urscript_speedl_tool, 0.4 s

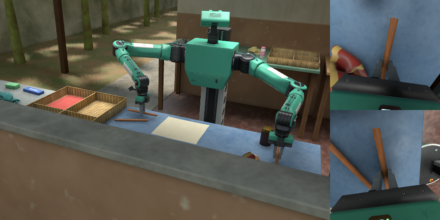R -126 870 1879, 0 100 0, 38 0 92, 16. L 588 860 1366, 0 100 0, 94 0 -34, 16. Base. Camera 903, 1 41 91, 100 -2 0

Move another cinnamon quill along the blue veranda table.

speedl(in_tool([-0.088, -0.001, -0.065, 0.00, 0.00, 0.02]), a=5) # right
rq_move(223) # right
speedl(in_tool([0.022, -0.028, -0.174, -0.02, -0.01, 0.10]), a=5) # left
rq_move(223) # left
set_base([0.000, 0.000, 0.000])
